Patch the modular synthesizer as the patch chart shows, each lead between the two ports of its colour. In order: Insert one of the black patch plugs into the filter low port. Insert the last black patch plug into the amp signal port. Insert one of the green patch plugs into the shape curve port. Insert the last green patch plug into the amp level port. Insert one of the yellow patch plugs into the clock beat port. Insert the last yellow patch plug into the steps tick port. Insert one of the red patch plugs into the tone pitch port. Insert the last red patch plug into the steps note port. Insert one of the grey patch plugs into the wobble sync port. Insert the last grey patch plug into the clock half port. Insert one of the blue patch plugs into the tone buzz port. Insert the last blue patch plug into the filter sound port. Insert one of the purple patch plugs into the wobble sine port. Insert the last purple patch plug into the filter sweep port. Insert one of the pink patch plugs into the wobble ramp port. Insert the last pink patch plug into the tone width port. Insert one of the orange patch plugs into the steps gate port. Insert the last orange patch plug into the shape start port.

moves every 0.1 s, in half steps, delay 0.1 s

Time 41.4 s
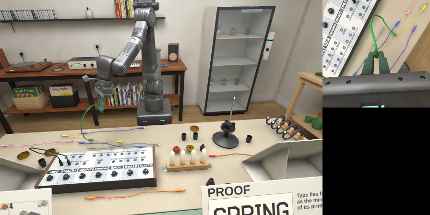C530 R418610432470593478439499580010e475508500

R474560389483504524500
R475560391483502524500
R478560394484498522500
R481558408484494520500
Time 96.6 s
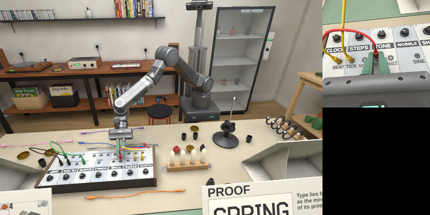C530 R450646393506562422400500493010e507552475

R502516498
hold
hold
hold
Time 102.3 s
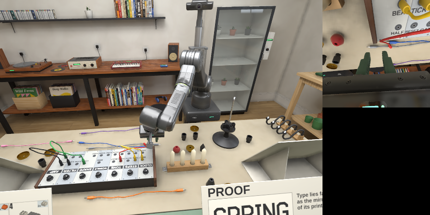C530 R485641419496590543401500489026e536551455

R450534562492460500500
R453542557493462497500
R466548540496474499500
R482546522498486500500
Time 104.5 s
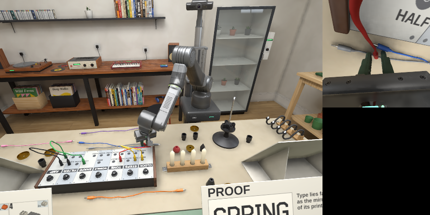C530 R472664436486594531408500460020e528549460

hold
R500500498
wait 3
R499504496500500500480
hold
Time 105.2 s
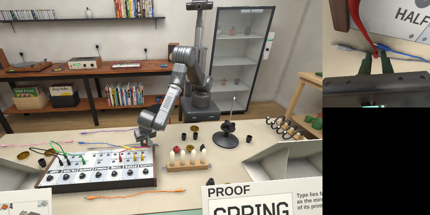C530 R472664436486594531408500460020e528549460

R502502498
hold
hold
hold
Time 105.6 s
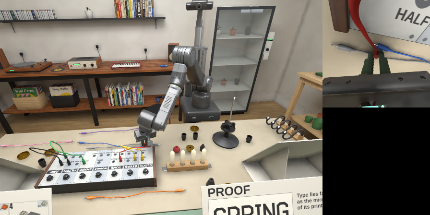C530 R472664436486594531408500460010e528549460

hold
hold
R500480492496502499500
R499458484489504494500
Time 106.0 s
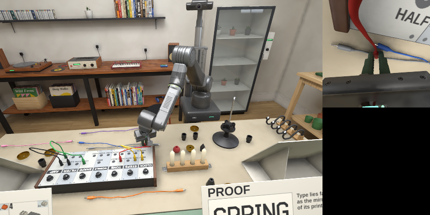C530 R472663436487594531408500460010e528548461

R493452469473506489500
R486454454458510484500
R479442441451514482500
R473430430449518482500
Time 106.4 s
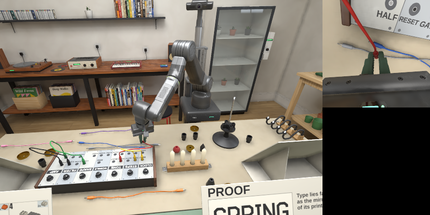C530 R470652428497600508406500466010e527541469

R469432421446520485500
R470442414444520485500
R469460411442518488500
R469478411443516490500
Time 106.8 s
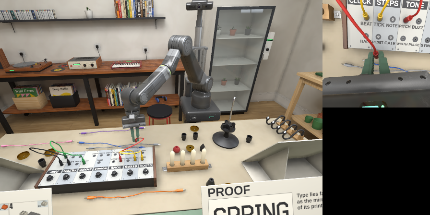C530 R463638411506594467402500481010e522539475

R474500418447514491500
R479516429452512494500
R484534452467510497500
R488540474481506498500
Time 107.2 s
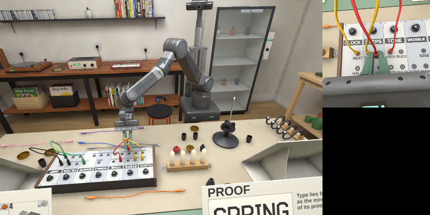C530 R458638395506575434400500491010e516544475

R496530489
hold
R502504498500500500500
hold
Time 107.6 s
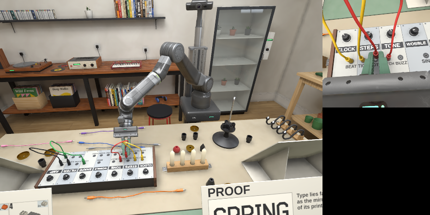C530 R457643393505571430400500492010e514546474

R502506498
R504512499
R508518498
R507518496
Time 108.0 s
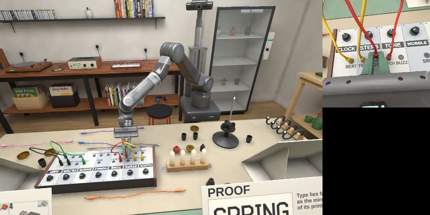C530 R457644393505571430400500492010e514547473

R505514497
R502512498
R502514500
hold
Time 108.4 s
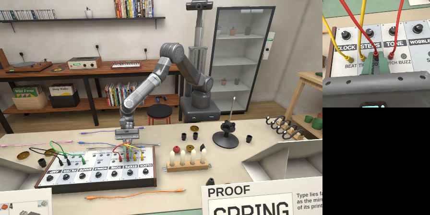C530 R458646393505571430400500493010e513548473

hold
hold
R503512497
R505518497
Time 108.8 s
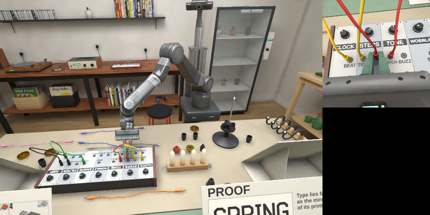C530 R458648393505571430400499493010e513548473

R505522497
R505526497
R505526497
hold
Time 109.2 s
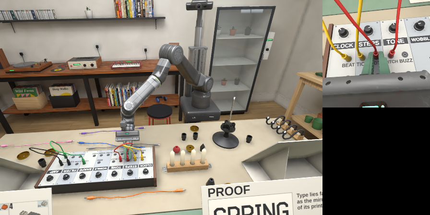C530 R458649393504570429400499493010e512549472

hold
hold
R505514495
R505508497
hold
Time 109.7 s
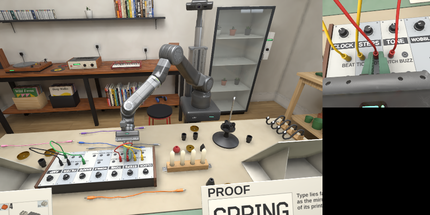C530 R458649393505571429400499493010e513549472

hold
R507508496502500500516
hold
hold
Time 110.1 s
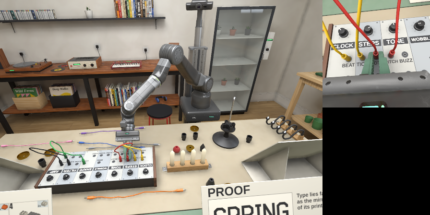C530 R458649393504571429400499493010e513549472

R505508497502498498500
R501504496
hold
R499492506
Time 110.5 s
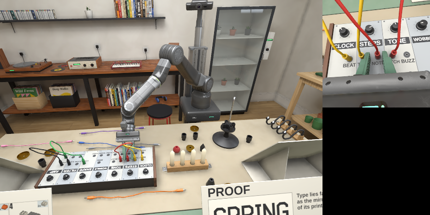C530 R458650393505571430400500493026e513549472

R497472525
R496456538504496501500
R495448544513488501500
R496460540523476503500
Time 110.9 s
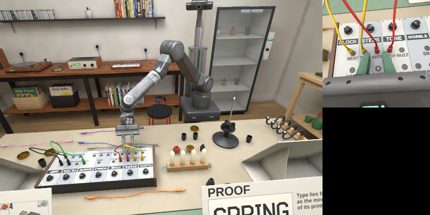C530 R457641401508574433401500488026e515543478

R495486534536464507500
R490506529543456511500
R485516528545454517500
R478520533545454521500
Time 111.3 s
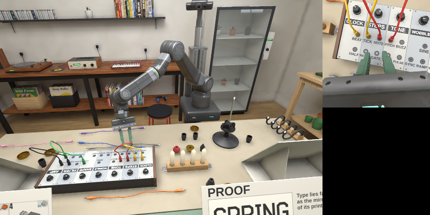C530 R455640408517591461409499459026e514546474

R471522537544454523500
R454526544541454528500
R430530556540456533500
R408534556536458537500
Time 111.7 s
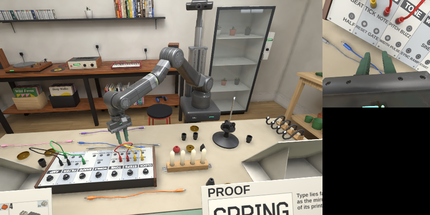C530 R445644419504600495428500430026e512554468

R394538549533458540500
R394532539529456543500
R404520529526452544500
R418506517522452544500
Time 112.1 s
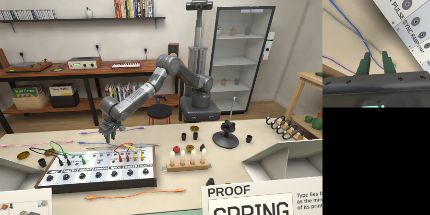C530 R422650429472595513455499410026e508561466

R428494507518452545500
R435490501511450545500
R440492496507450543500
R450504494504458538500
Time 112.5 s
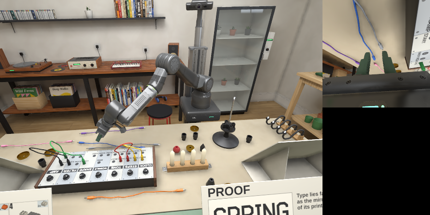C530 R408648431440580506490500400026e507559469

R462520494500470527500
R476524495499482515500
R491514494499492506500
R499506494
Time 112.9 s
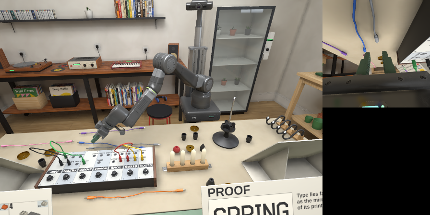C530 R402651430430571496505500400026e504560471

hold
hold
hold
R487522495500496498500
R474542493501494496500
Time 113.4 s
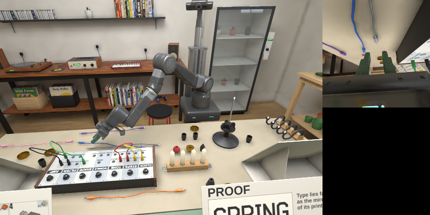C530 R402652430430571496506500400026e503561471

R472548494502494498500
R478544492500496498500
R485538495
R489530496
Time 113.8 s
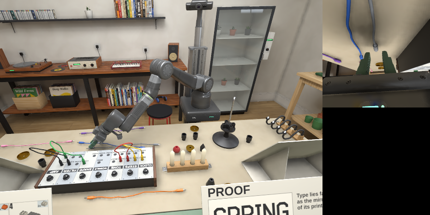C530 R396662429432573493509500400026e498570470

R495516497
R499506496
hold
hold
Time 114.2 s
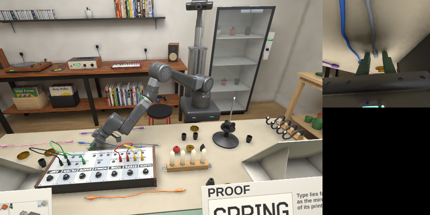C530 R396665429432573493509500400026e498572470

R500502498502500500474
hold
hold
hold
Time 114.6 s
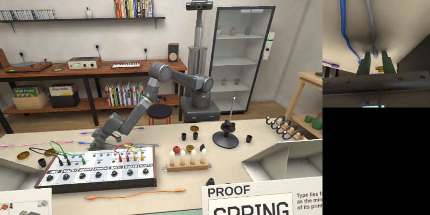C530 R396665429432573494510500400011e498572470

hold
hold
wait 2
R515478501500500498500
R534452507499500496500
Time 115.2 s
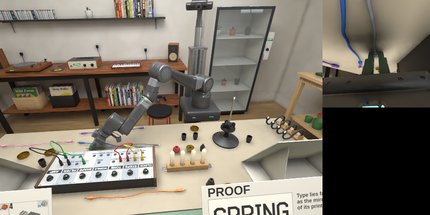C530 R396665430432573494509500400010e499570470

R557430508501502494500
R573424509502504491500
R582422511502504489500
R577432514502504489500
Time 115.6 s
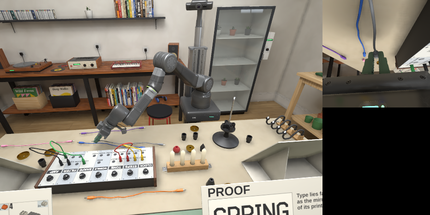C530 R409649432436576495508500400010e510551474

R547460509502504491500
R516490499
R501504496
hold
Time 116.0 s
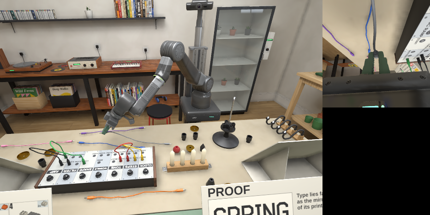C530 R417641434439579496506500400010e514545475

hold
R534474505499502496500
R568446514500504492500
R586426519500506490500
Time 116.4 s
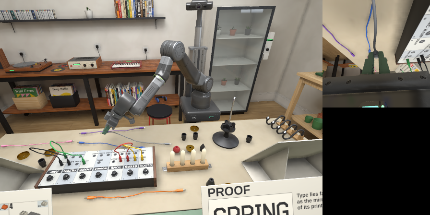C530 R422637435441580497505499400010e520538478

R586426519501506487500
R586424521501508485500
R589422522501510485500
R589420524501510485500
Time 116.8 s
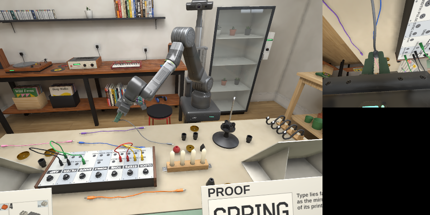C530 R441620440448585499500499400010e534524487

R589420524501510484500
R587416525501514484500
R585414525501516484500
R581408524500522482500
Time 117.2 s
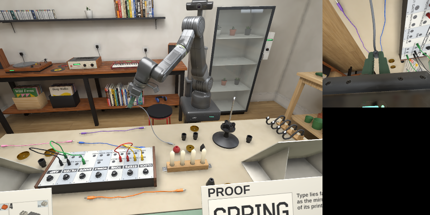C530 R460601446458590503491499400010e548514498

R575404525497530478500
R559410526495540477500
R539420529495550478500
R513440534494556481500
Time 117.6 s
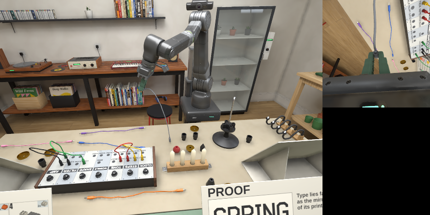C530 R474581453473596508465499406010e554510506

R494460540492560483500
R484478552491562486500
R486492560489562488500
R488504560487558488500
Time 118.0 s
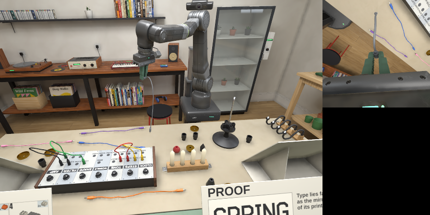C530 R473573463490599510427499431010e551510510

R490518551485554489500
R485540526481544490500
R481558496475534489500
R473572461471524490500
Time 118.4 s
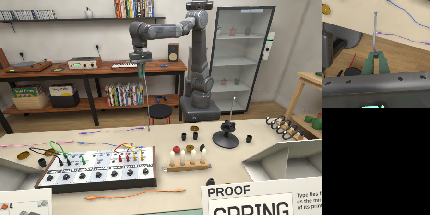C530 R470579472500600498407500463010e548510513

R466578434469516490500
R460578416467512491500
R454576409468508493500
R452572408470506494500
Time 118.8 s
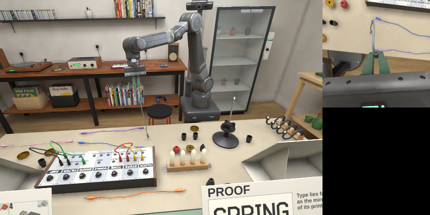C530 R462596458507597475403500475010e536516506

R452570406470504494500
R452570406470504494500
R449570404472506496500
R449568402473508498500
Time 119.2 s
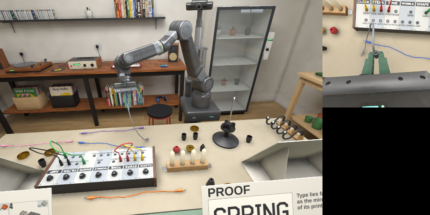C530 R451611438510588455402501479010e521527496

R449566404473508498500
R448568407475510497500
R448572411475510497500
R452574420477510499500
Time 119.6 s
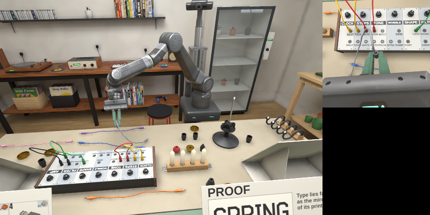C530 R440626417509578438401500486010e508542486

R455572434482510500500
R469564451488508501500
R482552465492504500500
R492528481
